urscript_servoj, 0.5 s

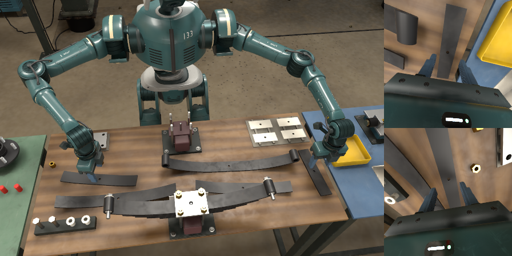R joints 90 59 -102 97 -91 78 -42, 470 -320 68, -1 1 -100, -98 19 1, 56. L joints 80 56 -87 52 -91 83 -3, 532 518 65, 0 1 -100, -2 100 1, 55. Torso joints 417. Base. Camera 1069 -47 1004, -63 9 -77, 12 99 1
servoj([1.5694, 1.0322, -1.7775, 1.6866, -1.5859, 1.3638, -0.7274]) # right
rq_move(126) # right
servoj([1.4033, 0.9791, -1.5227, 0.9071, -1.5937, 1.4456, -0.0517]) # left
rq_move(127) # left
set_torso([0.417])
set_base([0.000, 0.000, 0.0000])

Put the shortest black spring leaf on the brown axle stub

servoj([1.5478, 1.0307, -1.7827, 1.6815, -1.6013, 1.3390, -0.7309]) # right
servoj([1.3839, 0.9685, -1.5242, 0.8926, -1.5957, 1.4201, -0.0198]) # left
